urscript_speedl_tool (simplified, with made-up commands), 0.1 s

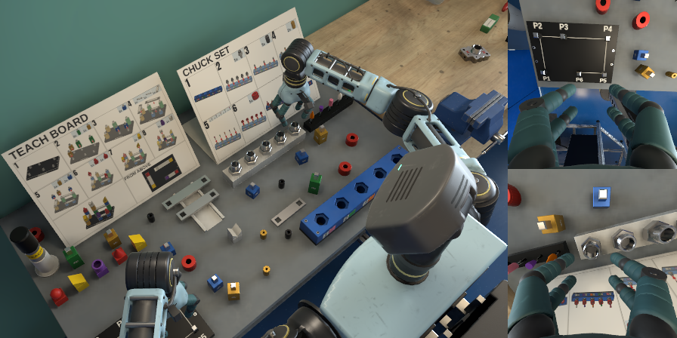R 113 1025 914, 0 100 0, -89 0 -45, 48, tips 19 -32 131, 19 32 131, -19 32 131, -19 -32 131. L -162 928 294, 0 100 0, 75 0 66, 44, tips 19 30 131, 19 -30 131, -19 -30 131, -19 30 131. Base. Camera 1119, 0 82 57, 100 0 0

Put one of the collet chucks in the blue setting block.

right: speedl(in_tool([0.005, -0.004, 0.067, 0.00, 0.00, 0.00]), a=5)
right: rq_move(159)
right: set_thumb([0.000, 0.051, 0.003])
right: set_index([0.000, -0.049, -0.001])
right: set_middle([0.000, -0.049, -0.001])
right: set_ring([0.000, 0.049, -0.001])
left: speedl(in_tool([0.000, 0.000, 0.000, 0.00, 0.00, 0.00]), a=5)
left: rq_move(154)
left: set_thumb([0.000, 0.000, 0.000])
left: set_index([0.000, 0.000, 0.000])
left: set_middle([0.000, 0.000, 0.000])
left: set_ring([0.000, 0.000, 0.000])
set_base([0.000, 0.000, 0.00])
